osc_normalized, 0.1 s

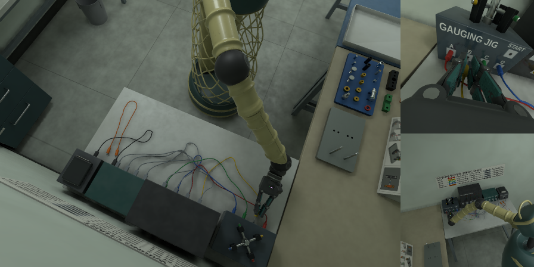R 1050 -308 64, 67 -65 -35, -69 -72 0, 13. Base. Camera 983 -580 1175, -30 13 -95, 34 94 2

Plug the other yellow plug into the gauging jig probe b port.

[0.002, -0.002, 0.004, 0.015, 0.014, 0.014, 0.86, 0.000, 0.000, 0.000]
